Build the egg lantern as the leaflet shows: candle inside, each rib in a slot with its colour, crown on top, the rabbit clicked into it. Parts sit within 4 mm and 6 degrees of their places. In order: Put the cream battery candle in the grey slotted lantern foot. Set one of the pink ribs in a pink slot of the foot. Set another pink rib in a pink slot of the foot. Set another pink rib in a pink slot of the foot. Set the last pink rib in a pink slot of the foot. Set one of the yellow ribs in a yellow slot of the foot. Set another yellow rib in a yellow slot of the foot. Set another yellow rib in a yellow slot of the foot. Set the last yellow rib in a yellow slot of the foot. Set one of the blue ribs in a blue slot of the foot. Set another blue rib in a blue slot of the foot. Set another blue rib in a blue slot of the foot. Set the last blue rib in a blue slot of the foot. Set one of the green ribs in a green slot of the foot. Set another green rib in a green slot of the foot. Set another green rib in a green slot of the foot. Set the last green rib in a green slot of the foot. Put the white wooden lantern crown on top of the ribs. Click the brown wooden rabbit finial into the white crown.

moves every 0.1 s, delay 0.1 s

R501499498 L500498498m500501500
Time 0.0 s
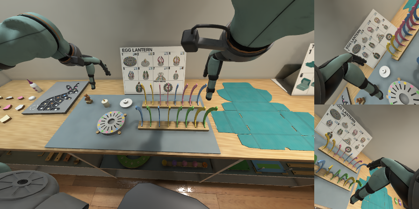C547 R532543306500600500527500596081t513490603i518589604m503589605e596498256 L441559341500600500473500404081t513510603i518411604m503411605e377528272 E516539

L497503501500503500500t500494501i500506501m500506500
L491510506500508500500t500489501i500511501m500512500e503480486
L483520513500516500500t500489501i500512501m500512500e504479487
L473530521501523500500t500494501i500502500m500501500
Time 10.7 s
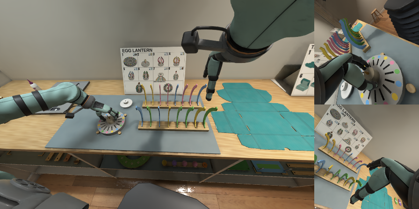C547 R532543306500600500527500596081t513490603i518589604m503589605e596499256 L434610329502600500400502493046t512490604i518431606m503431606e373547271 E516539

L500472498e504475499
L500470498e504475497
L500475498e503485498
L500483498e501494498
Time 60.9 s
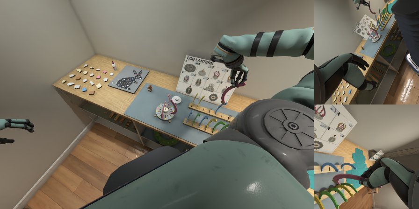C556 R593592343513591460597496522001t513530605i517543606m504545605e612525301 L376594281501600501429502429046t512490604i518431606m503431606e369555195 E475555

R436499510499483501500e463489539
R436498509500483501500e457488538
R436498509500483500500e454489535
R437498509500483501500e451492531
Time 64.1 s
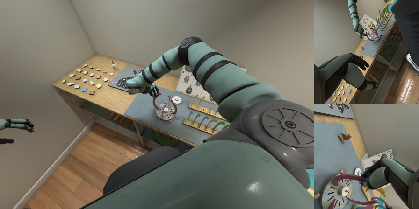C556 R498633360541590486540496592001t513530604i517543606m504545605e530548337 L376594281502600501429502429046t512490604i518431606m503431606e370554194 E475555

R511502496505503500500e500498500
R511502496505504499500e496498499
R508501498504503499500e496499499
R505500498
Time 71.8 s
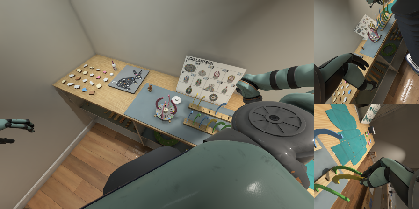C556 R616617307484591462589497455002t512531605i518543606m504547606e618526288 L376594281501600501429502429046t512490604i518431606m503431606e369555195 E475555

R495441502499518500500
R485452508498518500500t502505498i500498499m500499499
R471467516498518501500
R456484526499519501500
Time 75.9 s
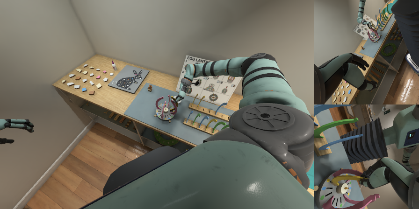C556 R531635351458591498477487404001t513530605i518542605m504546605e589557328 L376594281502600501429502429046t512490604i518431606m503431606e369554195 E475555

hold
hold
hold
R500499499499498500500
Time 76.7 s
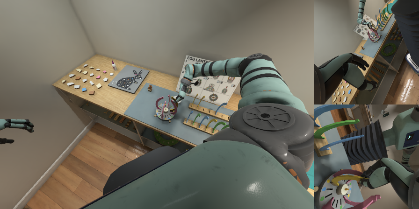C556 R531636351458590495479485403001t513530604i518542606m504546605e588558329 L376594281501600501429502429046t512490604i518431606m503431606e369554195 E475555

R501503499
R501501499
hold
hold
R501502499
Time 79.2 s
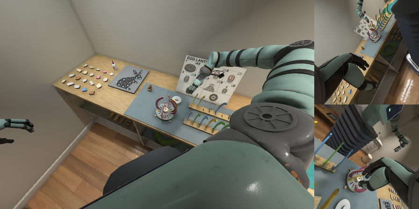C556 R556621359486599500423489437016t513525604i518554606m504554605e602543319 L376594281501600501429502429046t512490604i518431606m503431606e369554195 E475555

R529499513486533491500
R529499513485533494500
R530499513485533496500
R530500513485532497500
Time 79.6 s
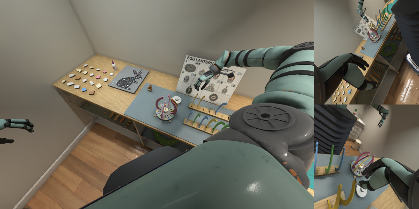C556 R570621364494598482401492486016t513525604i518554606m504554605e604544317 L376594281501600501429502429046t512490604i518431606m503431606e369554195 E475555

R529501511485531499500
R523508506488527501500
R514516500491520502500
R504525493495511501500
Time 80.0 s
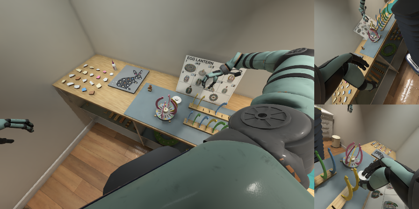C556 R581623369483592465406495533016t513525604i518554606m504554605e604548317 L376594281501600501429502429046t512490604i518431606m503431606e369554195 E475555

R496532487e498512502
R493529486e499511501
R493523489t500503500i500496500m500497500e499509499
R496514493t500505500i500494500m500495500
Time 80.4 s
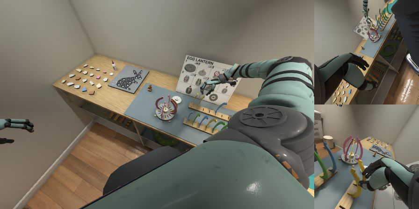C556 R581636365479590463410496543016t513525604i518554606m504554605e604554317 L376594281501600501429502429046t512490604i518431606m503431606e369554195 E475555

R498506495t500505500i500494500
R499502497t500505500i500494500m500495500
R500500498t500504500i500494500m500495500
Rt500504500i500494500m500495500
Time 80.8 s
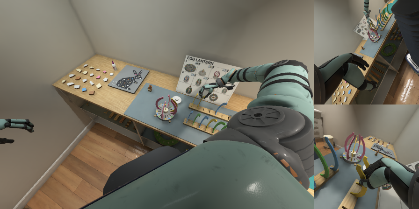C556 R580640363479591463410496543004t513531605i518547606m504548605e603556317 L376594281501600501429502429046t512490604i518431606m503431606e369554195 E475555

Rt500502500i499497499m500495500
Rt500503499i499496499m500500499
hold
hold
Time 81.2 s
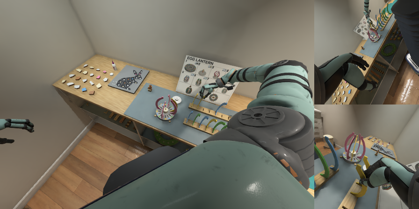C556 R580640363479591463410496543001t513531605i518545606m504545606e603556317 L376594281501600501429502429046t512490604i518431606m503431606e369554195 E475555

hold
hold
hold
R499499499
hold
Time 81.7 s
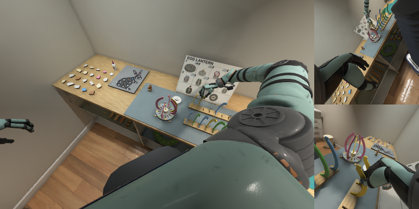C556 R580640363479591463410496543002t512531605i518544606m504546605e603556317 L376594281501600501429502429046t512490604i518431606m503431606e369554195 E475555

hold
hold
R501494498
R501487498
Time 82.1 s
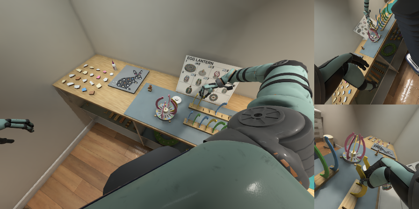C556 R579640363479591463410496543002t512531605i518544606m504546605e603556317 L376594281501600501429502429046t512490604i518431606m503431606e369554195 E475555

R500473499
R500459498
R498447495500499500500
R496439492500497501500
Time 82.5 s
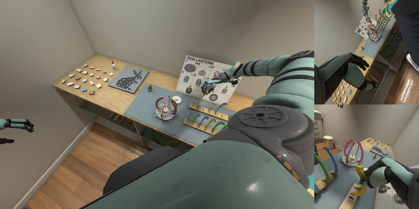C556 R579627362479591464410496542002t512531605i518544606m504546605e607547314 L376594281501600501429502429046t512490604i518431606m503431606e369554194 E475555

R495435488499495501500
R493435487499494500500
R484445491499494500500
R472458497499493501500
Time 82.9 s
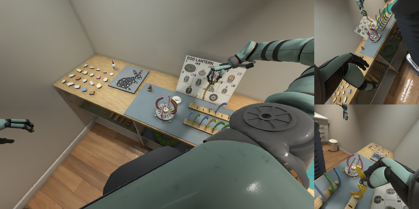C556 R576600358482591463407497536002t512531605i518544606m504547605e612532304 L376594281501600501429502429046t512490604i518431606m503431606e369554195 E475555

R455475507499492501500
R442490515499491501500
R437497518499491501500
R436499518500491500500
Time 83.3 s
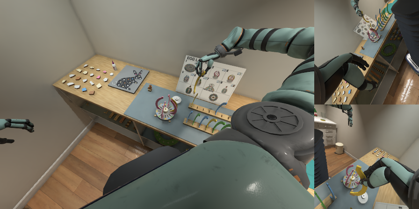C556 R552591363487590459403496522002t512531605i518544606m504547605e605534314 L376594281501600501429502429046t512490604i518431606m503431606e369554195 E475555

R435499517501491500500e463510537
R437500515501492501500
R443505513501493501500
R453515510500494500500
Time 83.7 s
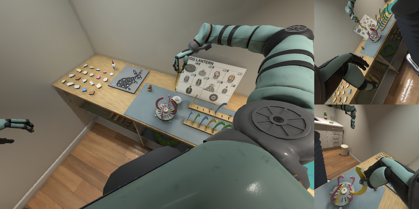C556 R528592370492590458401496510002t512531605i518544606m504547605e593537325 L376594281501600501429502429046t512490604i518431606m503431606e369554194 E475555

R472532505501496500500
R488548500
R498557496501500501500
R502559495
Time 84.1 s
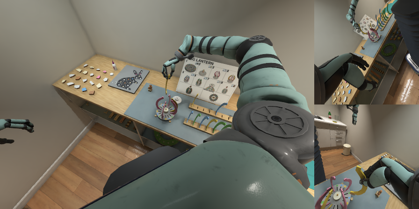C556 R516608372495590457400497505002t512531605i518544606m504547605e580546333 L376594281502600501429502429046t512490604i518431606m503431606e370554194 E475555

R503552495
R502542496
R501528497
R500515497
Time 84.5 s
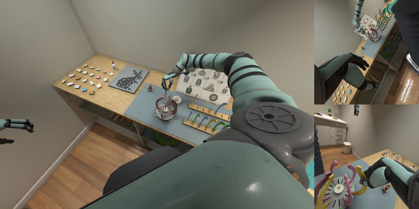C556 R516630370494590457400496505002t512531605i518544606m504547605e576559334 L376594281501600501429502429046t512490604i518431606m503431606e369554194 E475555

R501506498
hold
hold
hold
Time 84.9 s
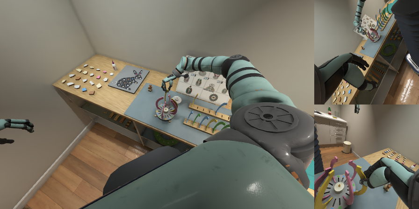C556 R517633370494591458400496505002t512531605i518544606m504547605e575562334 L376594281502600501429502429046t512490604i518431606m503431606e370554194 E475555

R501500495501504499500
R500502491501507498500
R500501490501509498500
R501501490501509498500
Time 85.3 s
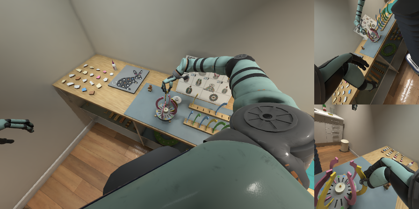C556 R516634368493591459401498512002t512531605i518544606m504547605e578561333 L376594281502600501429502429046t512490604i518431606m503431606e370554194 E475555

R501501492501506498500
R500500495501503499500
R500500498500502500500
hold
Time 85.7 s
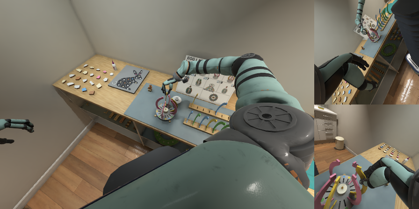C556 R516634365492592461402500520002t512531605i518544606m504547605e583559331 L376594281501600501429502429046t512490604i518431606m503431606e369554195 E475555

R501500500
hold
hold
R501499498
hold
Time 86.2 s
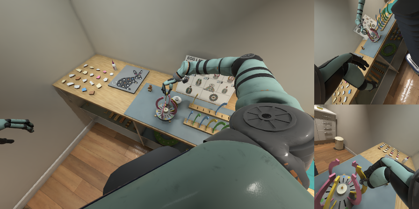C556 R516635365492592461402500521002t512531605i518544606m504547605e583559331 L376594281502600501429502429046t512490604i518431606m503431606e369554194 E475555

hold
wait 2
R501499500
R501500500
R501501499
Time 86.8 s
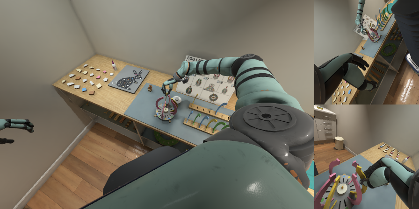C556 R516635365492592461402500521002t512531605i518544606m504547605e583560331 L376594281502600501429502429046t512490604i518431606m503431606e369554194 E475555

R501502499
R501503499
hold
Rt502504499i500499499m500498500
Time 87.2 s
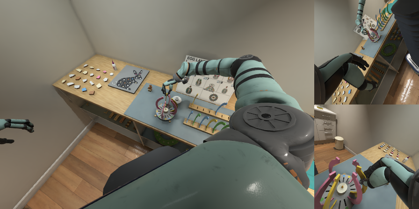C556 R516636365492592461402500521002t512531605i518544606m504547605e582561331 L376594281502600501429502429046t512490604i518431606m503431606e369554194 E475555

hold
hold
R501502499
R501505499t501503499
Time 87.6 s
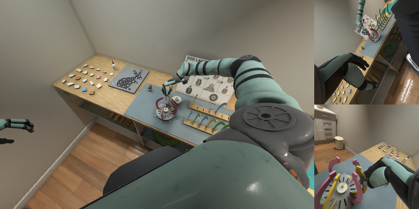C556 R516637365492592461402500521001t513530605i518543606m504546605e582561331 L376594281502600501429502429046t512490604i518431606m503431606e369554194 E475555

R500505499t500501500m500500499
R500504499t500499500i500501500m500501500
R501502499i500502501m500502500
R501500499t500499499i500504501m500503500
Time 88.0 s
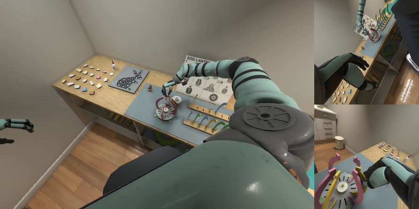C556 R516639365492592461402500521002t512529605i518542605m504546605e581563331 L376594281501600501429502429046t512490604i518431606m503431606e369554194 E475555

Rt500498499i500505501m500503500
R501497499t500497500i500506501m500503500
R502494501
R502490503t501500500i500510501
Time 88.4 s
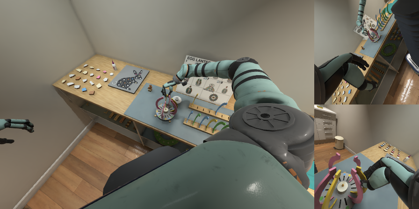C556 R516639365492592461402500521007t512527604i517543606m504549605e582563331 L376594281502600501429502429046t512490604i518431606m503431606e369554194 E475555

R502478508t501502500i500507500
R505467513i500508500m500501500
R513463515500501500500t500499500i501507499m500504500
R523465514500502500500i501504499
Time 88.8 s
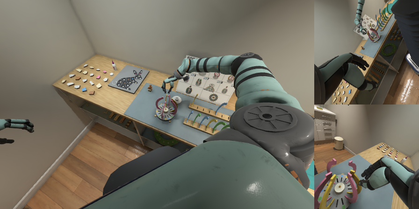C556 R518631369492592461402500521010t513527605i517550606m504550605e582558331 L376594281502600501429502429046t512490604i518431606m503431606e369554194 E475555

R540477510499504501500
R555489505499506502500
R564497502500507502500
R567500501499508502500
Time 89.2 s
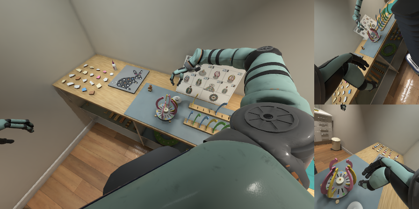C556 R538620374487591462404498529016t513525605i518554606m504554605e594551325 L376594281502600501429502429046t512490604i518431606m503431606e370554194 E475555

R566500501499508501500
R563501500500507501500
R551508497500506501500
R536515494499505501500
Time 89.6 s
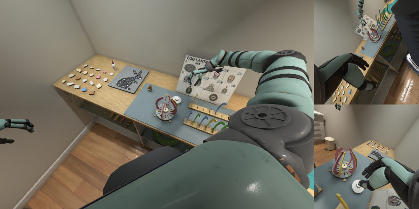C556 R563621375481591463408496539016t513525605i518554606m504554605e600551320 L376594281501600501429502429046t512490604i518431606m503431606e369554195 E475555

R516525489
R500533486
R494530486
R494523488t500504500i500497500m500498501
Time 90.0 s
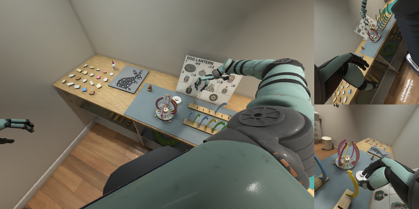C556 R572632371478590463410496543016t513525605i518554606m504554605e602557318 L376594281501600501429502429046t512490604i518431606m503431606e369554195 E475555

R496514492t500506500i500494500m500496501
R497506496t500506500m500495500
R499502497t500506500i500494500m500494500
R500501498t500506500i500494500m500494500
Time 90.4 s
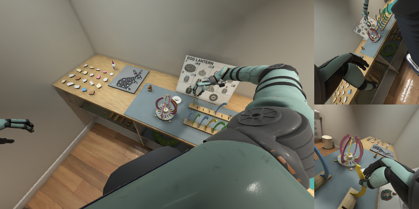C556 R570640368478590463410496543006t513531605i518548606m504550606e602561317 L376594281501600501429502429046t512490604i518431606m503431606e369554195 E475555

Rt500506500i500494500m500494500
Rt500502499i499497499m500498499
Rt500504498i499497498
Ri499497498
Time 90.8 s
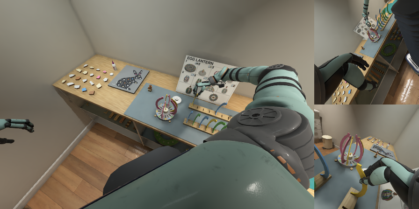C556 R570640368479590463410496543000t513533606i518546606m504546606e602561318 L376594281501600501429502429046t512490604i518431606m503431606e369554195 E475555

R500498499i500499499
R500494499
R500488499
R500474499
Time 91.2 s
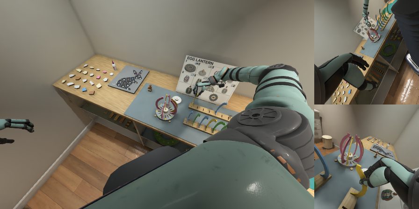C556 R570640368479590463410496543001t512531605i518544606m504546605e602560317 L376594281501600501429502429046t512490604i518431606m503431606e369554195 E475555

R500459498501499500500
R498448495500493500500
R496440492500486500500
R494435489500479500500
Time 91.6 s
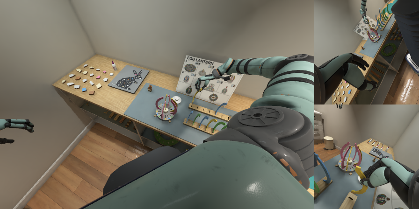C556 R569624367481591463408496539001t512531605i518543606m504546605e606549315 L376594281501600501429502429046t512490604i518431606m503431606e369554195 E475555

R492436487499473501500
R489445486499470501500
R486456486499468500500e486487513
R481473486499465500500
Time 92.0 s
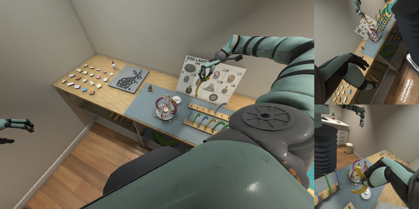C556 R566598362496591459400496502001t512531605i518543606m504546605e605539315 L376594281501600501429502429046t512490604i518431606m503431606e369554195 E475555

R477488485499462500500t502506498i500501499m500498499
R475495485499460500500
R475498485499460500500
R475498484499461500500
